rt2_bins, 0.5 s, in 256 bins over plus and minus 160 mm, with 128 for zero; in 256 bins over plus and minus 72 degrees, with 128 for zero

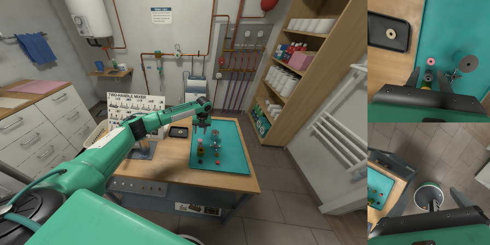R 420 -423 1141, 0 0 -100, -57 -82 0, 110. L 701 125 915, -1 1 -100, 27 -96 -1, 46. Base. Camera 135 27 1478, 71 27 -65, 35 -94 0

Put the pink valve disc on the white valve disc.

0 128 128 128 128 128 128 0 131 123 93 128 128 128 149 128 128 128
